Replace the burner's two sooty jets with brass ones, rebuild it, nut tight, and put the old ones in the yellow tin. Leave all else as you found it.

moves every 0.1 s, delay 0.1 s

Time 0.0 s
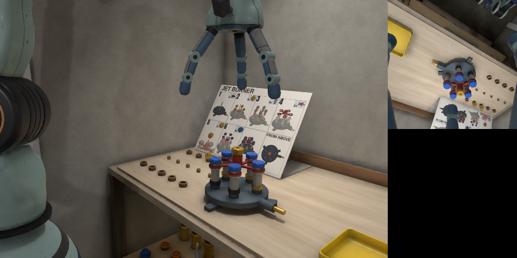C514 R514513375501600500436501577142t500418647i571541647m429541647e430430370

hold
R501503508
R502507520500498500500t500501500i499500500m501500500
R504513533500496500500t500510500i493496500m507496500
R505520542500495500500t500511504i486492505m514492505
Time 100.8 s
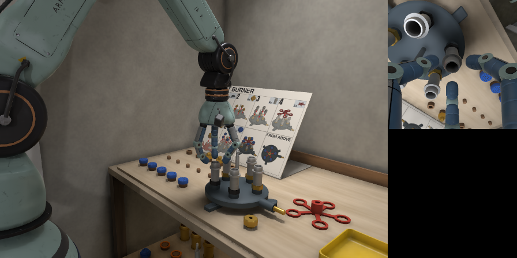C514 R512566434500600500414500551040t500472646i524514646m476514647e462445393

R499516499
R499515500t500503499i496497499m505497498
R500513500t500502500i498499500m502499500
R500508500t500503500i496498499m505498499
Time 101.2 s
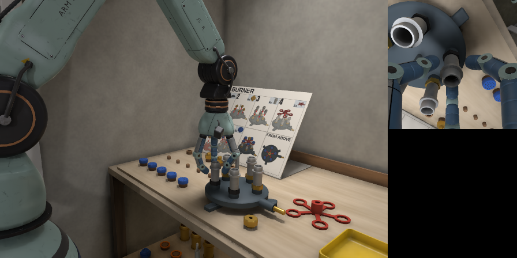C514 R512573434500600500414500551035t500474646i522513646m479512646e465447396

Rt500498501i501501501m499501501
R500500500t500503499i496497499m504498499
Rt500504501i497498501m503498501
hold
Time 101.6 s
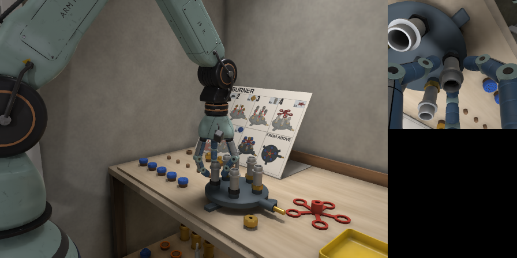C514 R512573434500600500414500551029t500476646i519511646m481511646e465448396

Rt500504501i497498501m503498501
Rt500506500i496498500m504497500
Rt500506500i495497500m505497500
Rt500506500i495497500m501500500
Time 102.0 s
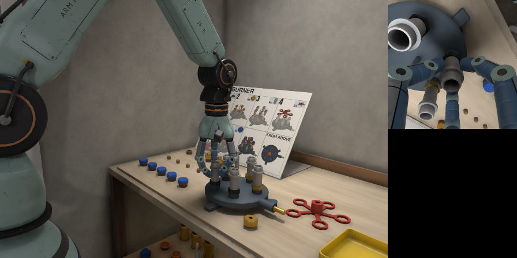C514 R512573434500600500414500551020t500482647i516509647m484509647e465448396

Rt500500499i495497500
Rt500504498i496498498m506496497
Rt500508496i492495495m512492494
Rt500510496i491495494m513492494
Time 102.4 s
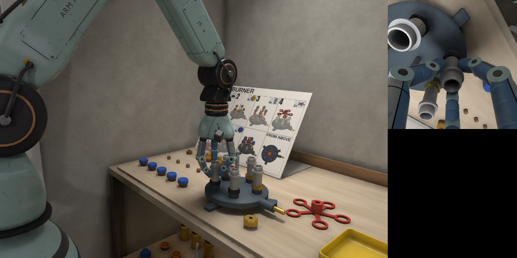C514 R512573434500600500414500551018t500483647i514508647m485509647e465448396

hold
Rm511493494
R500498500
R500490500i490495495
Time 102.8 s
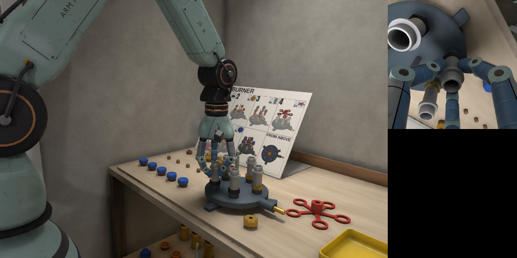C514 R512573434500600500414500551017t500483647i514508646m485509647e465447396

R499483503
R497484515m512493494
R495491528t500510496
R493499539i489494494m513492493
